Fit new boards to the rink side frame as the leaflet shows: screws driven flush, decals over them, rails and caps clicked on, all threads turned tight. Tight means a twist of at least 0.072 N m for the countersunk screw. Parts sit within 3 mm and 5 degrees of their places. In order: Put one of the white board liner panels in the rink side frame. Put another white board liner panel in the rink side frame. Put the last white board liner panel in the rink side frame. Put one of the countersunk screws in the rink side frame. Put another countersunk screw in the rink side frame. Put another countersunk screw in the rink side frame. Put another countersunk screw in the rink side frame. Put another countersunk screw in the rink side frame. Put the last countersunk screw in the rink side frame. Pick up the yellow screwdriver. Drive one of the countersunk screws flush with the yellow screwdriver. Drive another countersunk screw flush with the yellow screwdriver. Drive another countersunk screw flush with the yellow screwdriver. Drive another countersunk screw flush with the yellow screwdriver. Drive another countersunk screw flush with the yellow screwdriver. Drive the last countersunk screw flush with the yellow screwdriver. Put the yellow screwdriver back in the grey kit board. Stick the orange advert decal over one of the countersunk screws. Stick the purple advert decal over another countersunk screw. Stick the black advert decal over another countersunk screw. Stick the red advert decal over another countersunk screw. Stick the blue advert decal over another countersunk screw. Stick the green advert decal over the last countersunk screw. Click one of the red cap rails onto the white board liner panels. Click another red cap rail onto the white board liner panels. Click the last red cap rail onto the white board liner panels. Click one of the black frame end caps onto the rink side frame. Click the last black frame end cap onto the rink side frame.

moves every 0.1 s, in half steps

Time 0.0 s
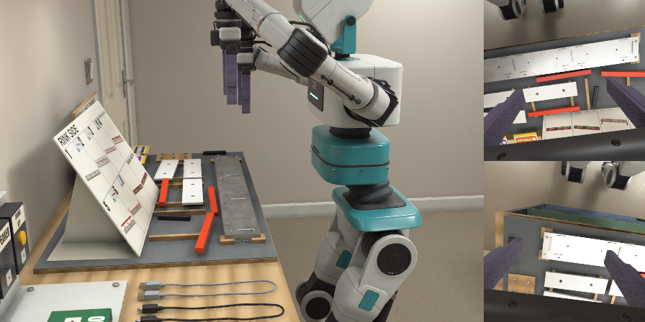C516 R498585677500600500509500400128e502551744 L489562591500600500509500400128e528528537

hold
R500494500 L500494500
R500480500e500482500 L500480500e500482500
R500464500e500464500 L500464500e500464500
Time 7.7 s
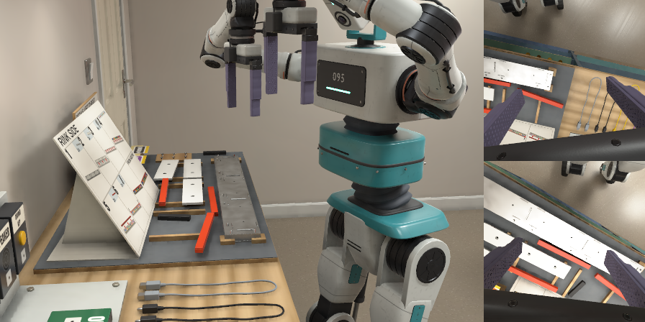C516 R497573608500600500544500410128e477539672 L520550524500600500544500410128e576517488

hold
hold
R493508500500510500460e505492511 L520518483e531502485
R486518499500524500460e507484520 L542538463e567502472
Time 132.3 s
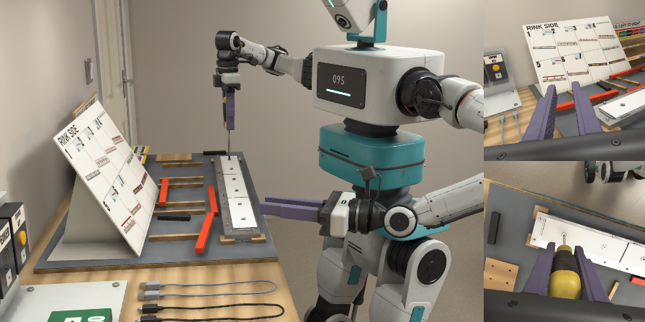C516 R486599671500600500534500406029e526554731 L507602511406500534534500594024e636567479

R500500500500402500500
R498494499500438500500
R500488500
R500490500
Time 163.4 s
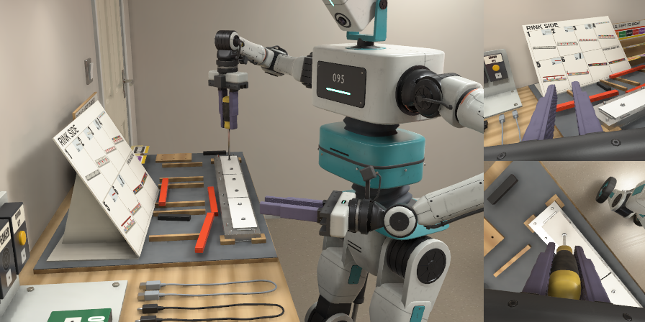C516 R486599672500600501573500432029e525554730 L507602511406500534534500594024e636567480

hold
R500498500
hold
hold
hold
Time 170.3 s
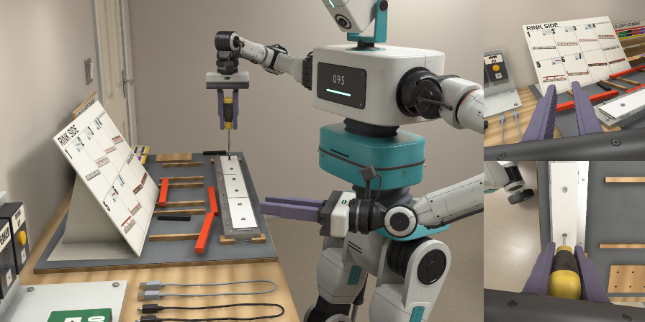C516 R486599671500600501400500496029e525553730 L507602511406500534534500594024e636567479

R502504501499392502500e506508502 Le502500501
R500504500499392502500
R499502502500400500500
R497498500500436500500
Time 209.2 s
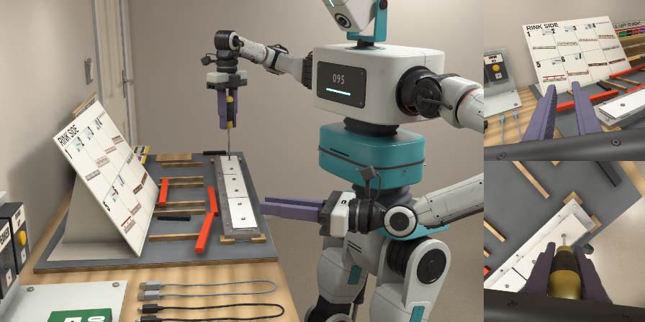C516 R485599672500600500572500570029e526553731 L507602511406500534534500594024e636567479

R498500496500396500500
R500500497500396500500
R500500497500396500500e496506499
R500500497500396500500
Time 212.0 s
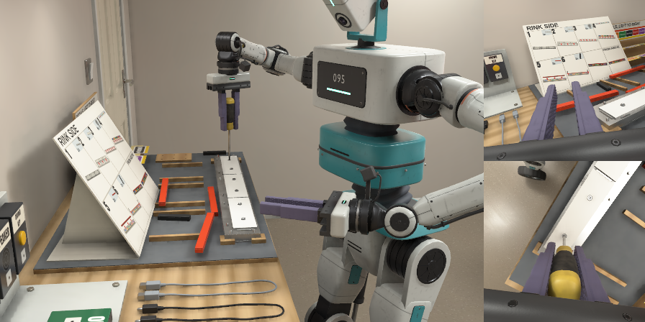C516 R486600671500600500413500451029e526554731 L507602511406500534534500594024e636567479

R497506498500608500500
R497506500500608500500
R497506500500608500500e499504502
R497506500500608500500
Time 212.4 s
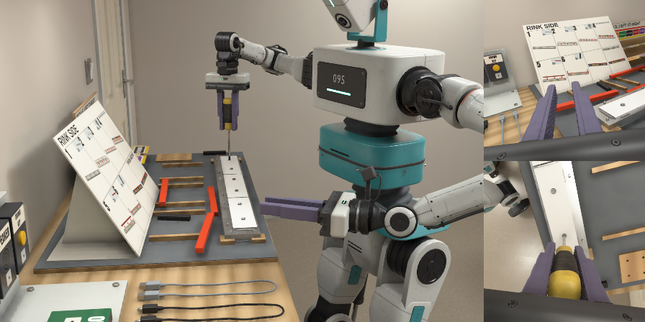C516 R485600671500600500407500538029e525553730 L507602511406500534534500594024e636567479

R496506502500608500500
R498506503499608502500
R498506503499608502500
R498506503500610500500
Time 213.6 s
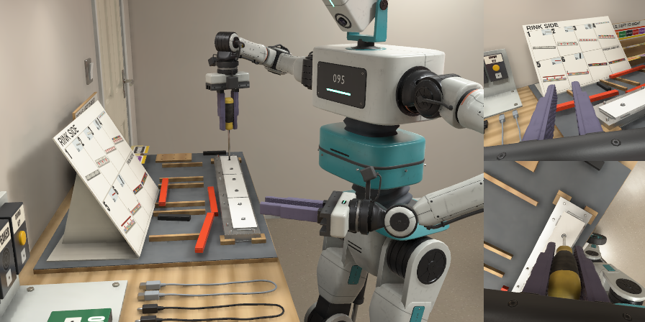C516 R485600672500600499594500534029e527553731 L507602511406500534534500594024e636567479

R502506501500602500500
R502506501501564498500
R500506500501524498500
hold
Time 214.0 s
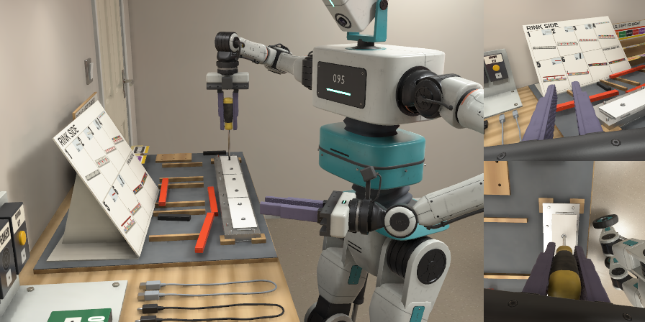C516 R485600672500600500600500496029e528553731 L507602511406500534534500594024e636567479

hold
R500498500500490500500
R499494502500472500500
R499492502500442500500
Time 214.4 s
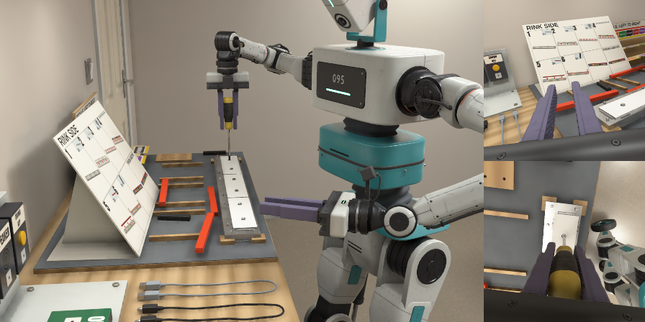C516 R485599673500600500599500512029e527553731 L507602511406500534534500594024e636567479

R498496499500414500500e494506498 Le500498500
R497498498500398500500
R497500498500396503500
R497500498499396502500
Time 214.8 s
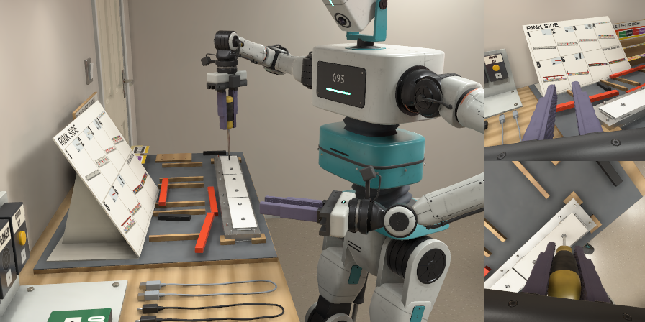C516 R485599672500600500572500570029e527553731 L507602511406500534534500594024e636567479

R500500497500396500500
R500500497500396500500
R500500497500396500500e493504500
R501498496500396500500
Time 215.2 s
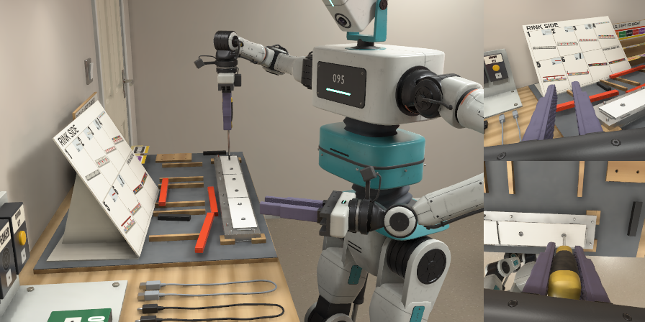C516 R485599671500600500492500600029e526553731 L507602511406500534534500594024e636567479

R501498496500396500500
R501500498500396500500
R501500498500396500500
R502500497500396500500
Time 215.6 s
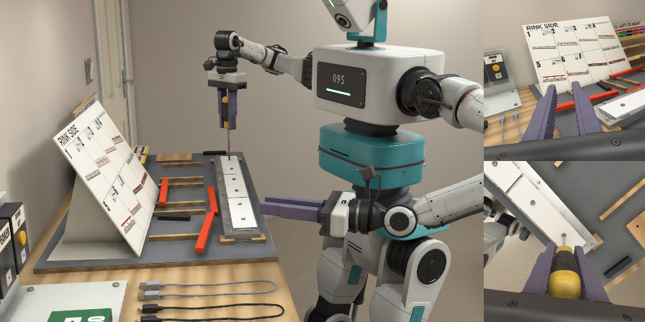C516 R485599671500600500424500565029e525553730 L507602511406500534534500594024e636567479

R504500498500396500500
R504500498500394500500e500508500 Le500498500
R503500500500402500500
R500504500500440500500
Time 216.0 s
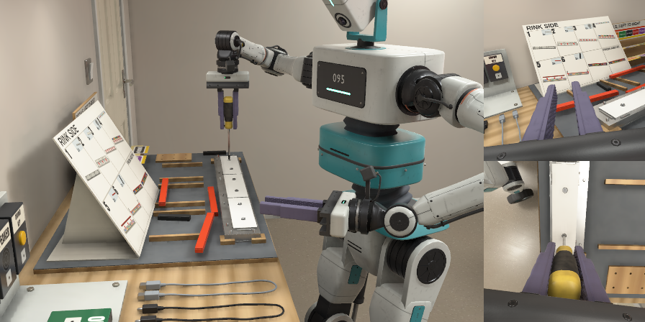C516 R485599671500600500400500498029e525554730 L507602511406500534534500594024e636567479

R502510501500486500500
R500508500500538500500
R497506500500578500500
R497506500498596499500
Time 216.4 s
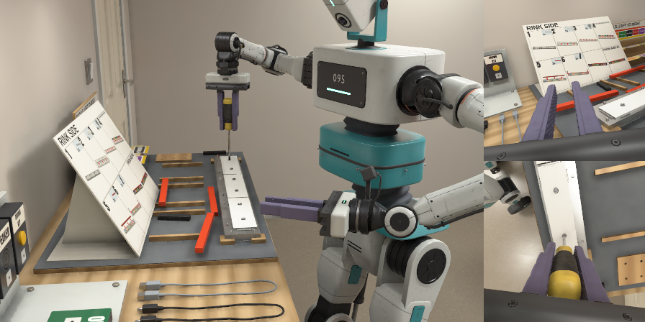C516 R485600671500600500405500532029e525554731 L507602511406500534534500594024e636567479

R497506500500594500500
R497506500500560500500
R500506500500522500500
R500506500
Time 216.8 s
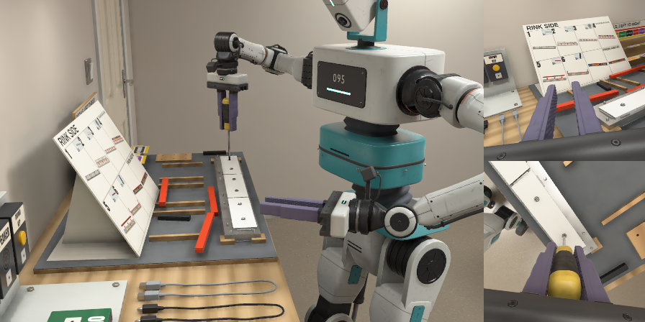C516 R485600671500600500423500563029e525553730 L507602511406500534534500594024e636567479

hold
R499506502498508499500
R499506502500542500500
R499506502500580500500e500504503
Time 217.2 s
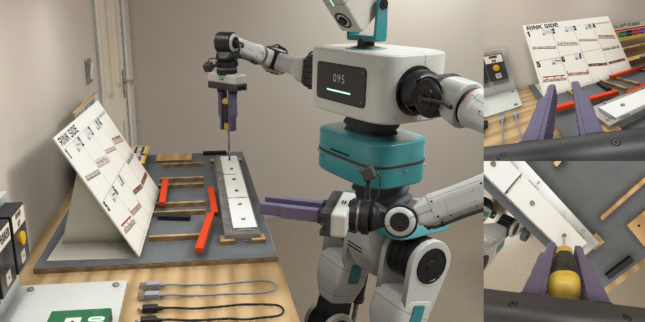C516 R485600671500600500432500573029e526553731 L507602511406500534534500594024e636567479

R498506503500598500500
R498506503500594500500
R499506502500558500500
R499506502500522500500
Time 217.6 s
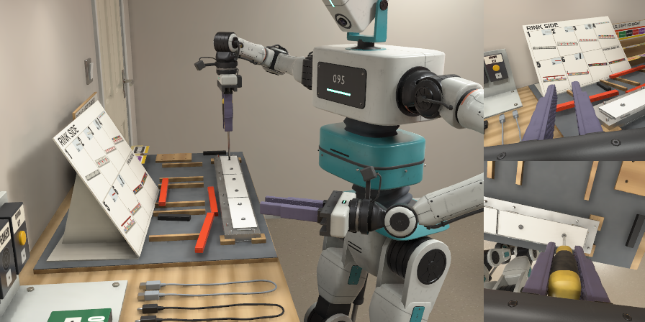C516 R485600671500600500486500599029e526553731 L507602511406500534534500594024e636567479

hold
hold
R499506502500542500500
R500506503500584500500
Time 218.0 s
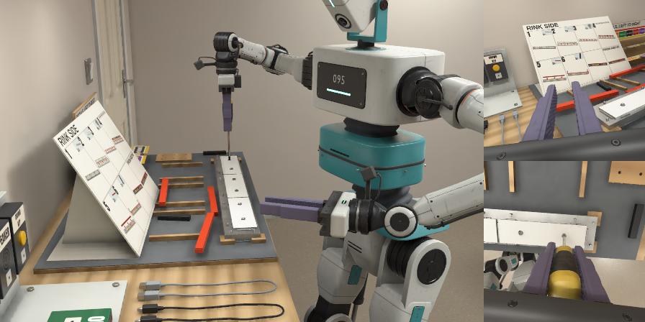C516 R485600672500600500508500600029e526553731 L507602511406500534534500594024e636567479

R500506503500600500500
R500504503500594500500e504504501 Le502500501
R499504502500560500500
hold
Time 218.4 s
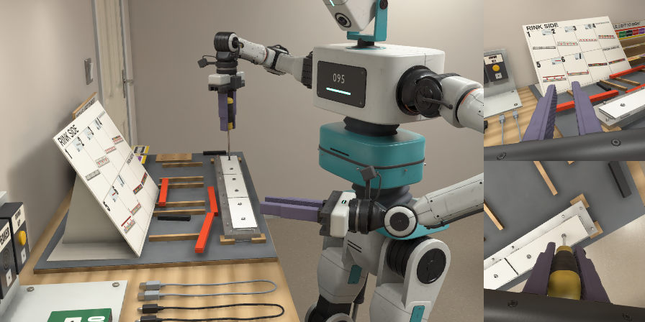C516 R485600672500600500558500582029e527553731 L507602511406500534534500594024e636567479

hold
R500504500
R500504500502508501500
R502504501500542500500
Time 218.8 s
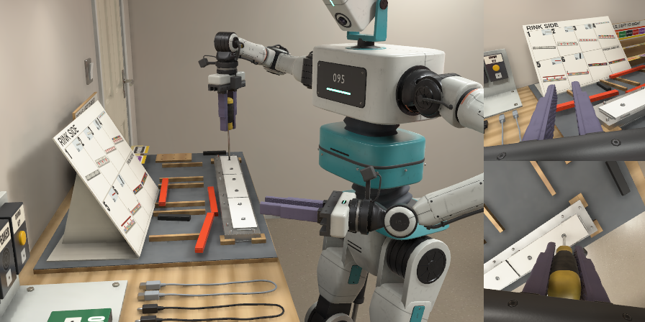C516 R485600672500600500563500578029e527553731 L507602511406500534534500594024e636567479

R500504503500578500500
R500504503500596500500
R502504501500594500500
R502504501500560500500
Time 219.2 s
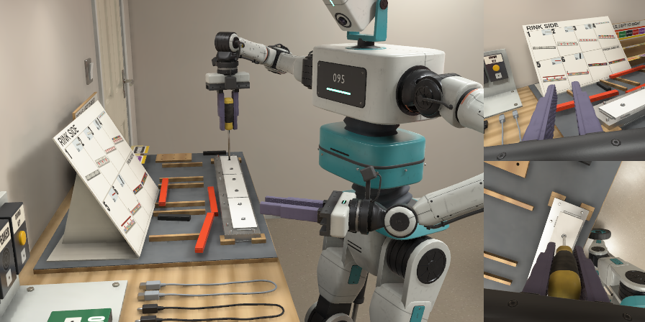C516 R485600672500600500597500524029e528553731 L507602511406500534534500594024e636567479

R500504500500522500500
hold
hold
R500498500500490500500
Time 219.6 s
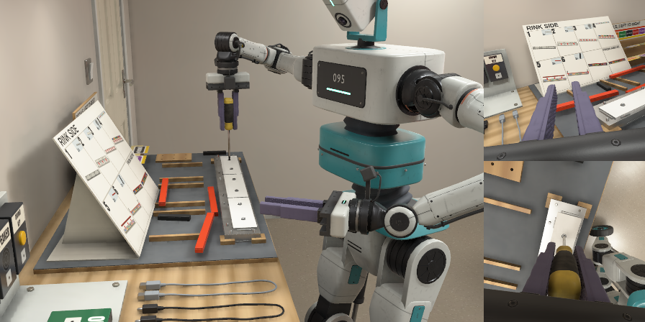C516 R485600672500600500598500521029e528553731 L507602511406500534534500594024e636567479

R500492500500474500500
R497492500500442500500e491504499
R497496498500412500500e491506499
R497498498500398500500
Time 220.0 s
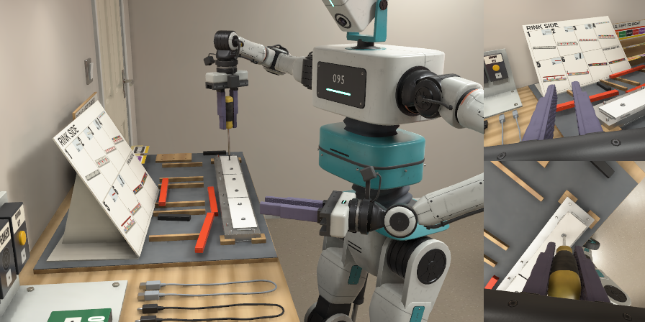C516 R485599672500600500582500558029e526553731 L507602511406500534534500594024e636567479

R497500498499396502500
R500500497499396502500
R500500497502396501500
R500500497500396500500
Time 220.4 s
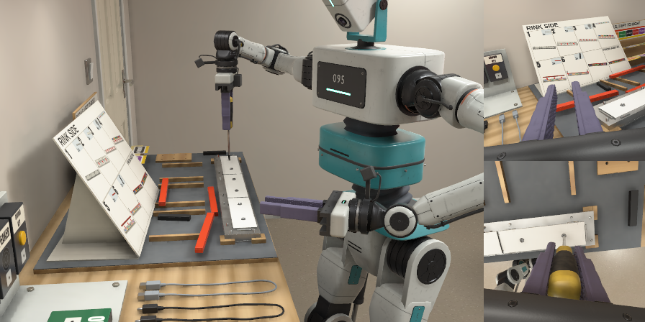C516 R485599671500600500507500600029e526553731 L507602511406500534534500594024e636567479

R500500497500396500500e496506499
R502500497500396500500
R502498497500396500500
R502498497500396500500
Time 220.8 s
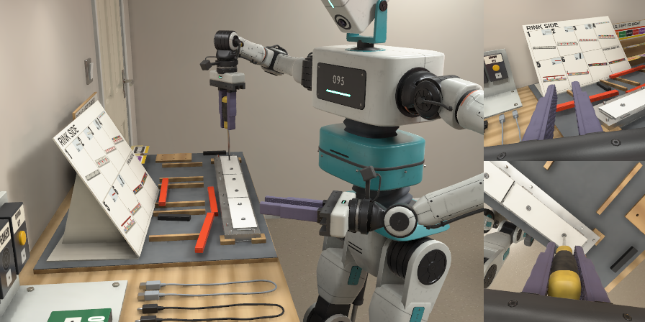C516 R485599671500600500442500582029e525554730 L507602511406500534534500594024e636567479

R502500497500396500500
R504500498500394500500
R503500500500394500500
R503500500500396500500
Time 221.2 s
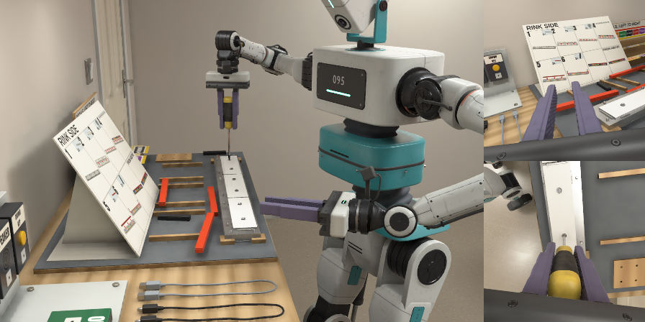C516 R485599671500600500401500516029e525553731 L507602511406500534534500594024e636567479

R503502500500404500500e500506500 Le499500502
R502506501500440500500
R500508500500486500500
R500508500501538498500
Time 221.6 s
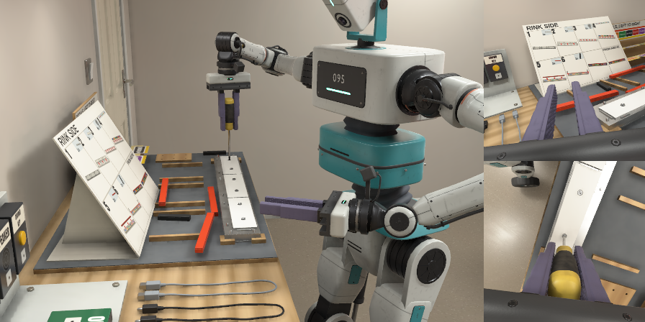C516 R486600671500600500403500476029e526554731 L507602511406500534534500594024e636567479

R498506499500578500500
R497504500498598499500
R497504500498594499500
R497504500500560500500
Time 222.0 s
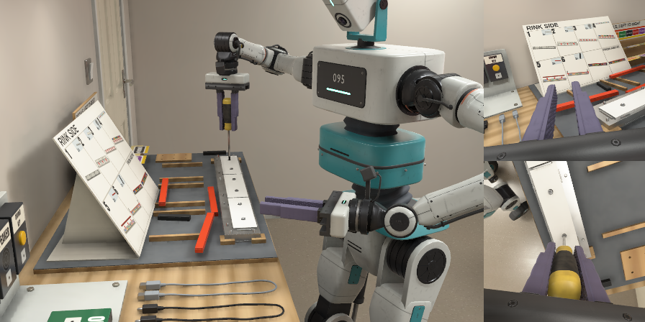C516 R485600671500600500408500539029e525553731 L507602511406500534534500594024e636567479

hold
R500504500
hold
R500504500499508502500
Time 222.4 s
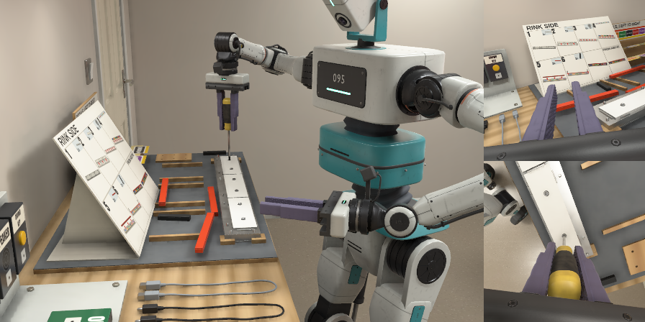C516 R485600671500600500410500543029e525553730 L507602511406500534534500594024e636567479

R499504502500542500500
R497504500500580500500e499504502
R497504500500598500500
R498504503500594500500
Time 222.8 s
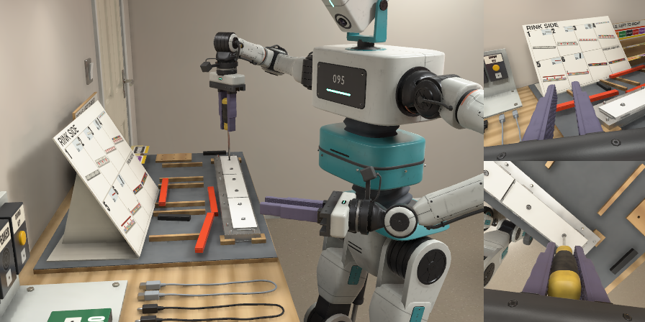C516 R485600671500600501447500585029e525554730 L507602511406500534534500594024e636567479

R499504502499560502500
R500504500499524502500
hold
hold
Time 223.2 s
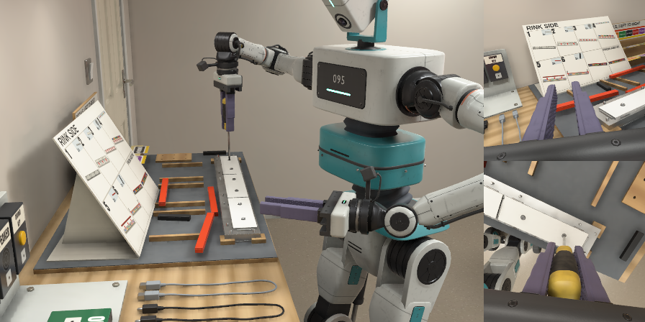C516 R485600671500600500463500593029e526553731 L507602511406500534534500594024e636567479

R497504500500534500500
R499504502500562500500
R499504502500548500500
hold
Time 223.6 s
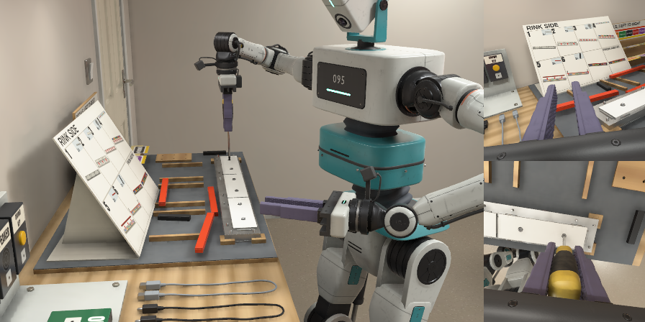C516 R485600671500600500491500600029e526553731 L507602511406500534534500594024e636567479

hold
hold
R500488497499498502500
R500474493499488502500
R501474481500470500500
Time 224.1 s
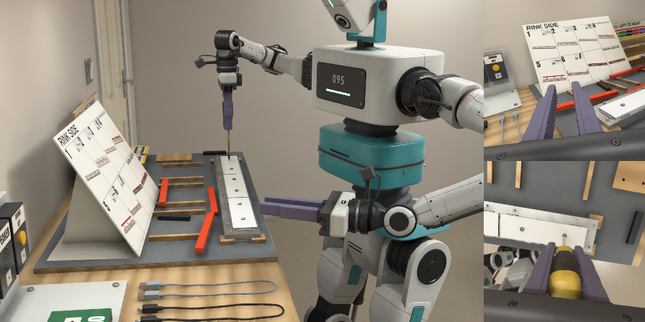C516 R485598671499600500487500599029e525553730 L507602511406500534534500594024e636567479

R503486472501454498500
R503494465500440500500
R506494462498432499500
R505492459498426499500
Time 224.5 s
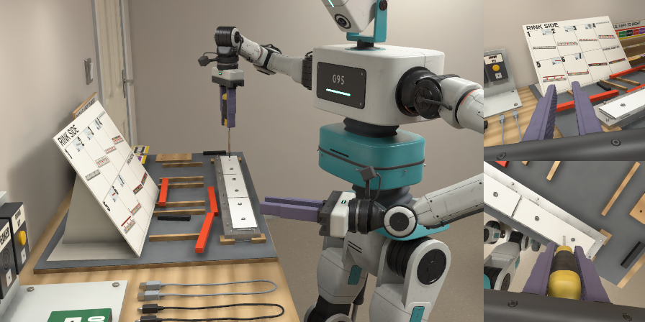C516 R486596664500600500447500585029e517552727 L507602511406500534534500594024e636567479

R505492459500424500500
R505492459500424500500e463492476
R506492458500426500500e464488474
R505492459498428499500e464490474
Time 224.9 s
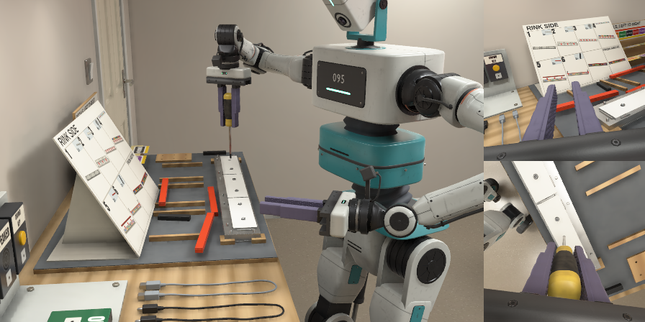C516 R487594655500600500410500543029e509551722 L507602511406500534534500594024e636567479

R504494461498432499500e467490474
R504494468500444500500
R503494475500456500500
R503498482500468500500
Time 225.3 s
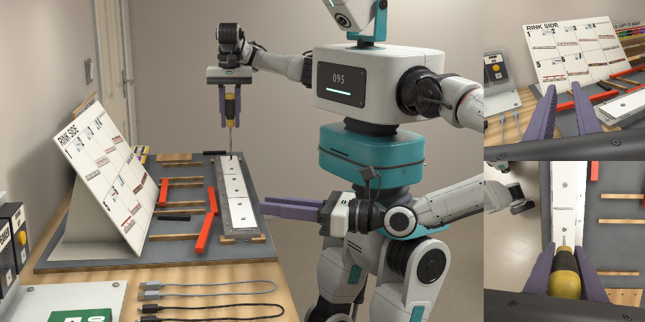C516 R488593647500600500400500501029e502549717 L507602511406500534534500594024e636567479

R500498490500480500500
R501498496500490500500
hold
hold
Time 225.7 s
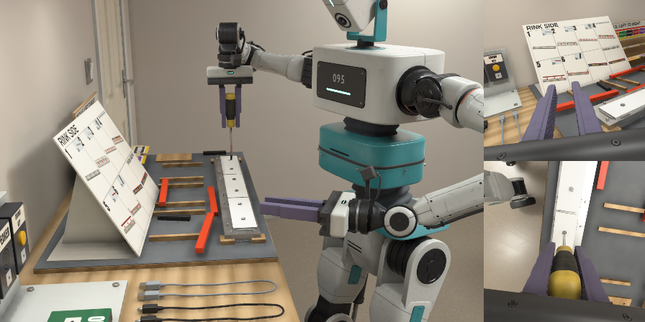C516 R488592646500600500400500491029e501549716 L507602511406500534534500594024e636567479

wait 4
R499500502
hold
hold
hold
R503516500500498500500
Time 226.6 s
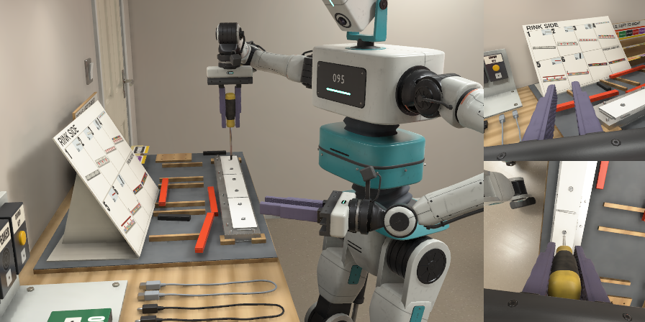C516 R488592646500600500400500491029e501549716 L507602511406500534534500594024e636567479

R503532500499494502500
R500530500
R500520500500498500500
R501516498
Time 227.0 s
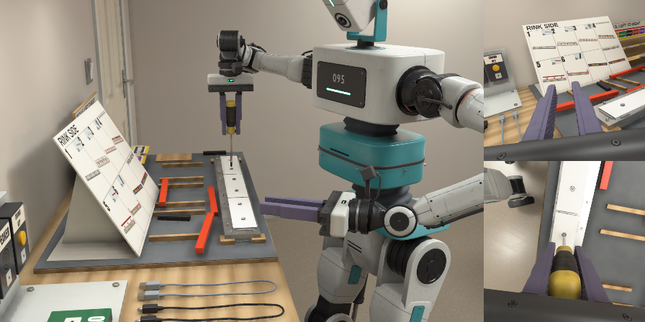C516 R488598646500600500401500488029e503550717 L507602511406500534534500594024e636567479

R500514500500506500500
R499508502500544500500
R497506500498586499500
R496504502498606499500
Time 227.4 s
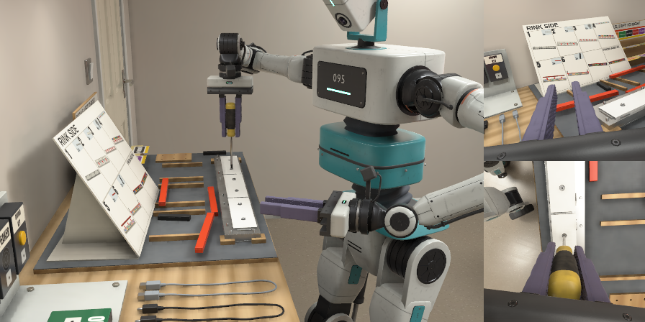C516 R488599646500600500401500510029e503551718 L507602511406500534534500594024e636567479

R496504502500610500500
R498504503500610500500
R498504503500608500500
R498504503500608500500
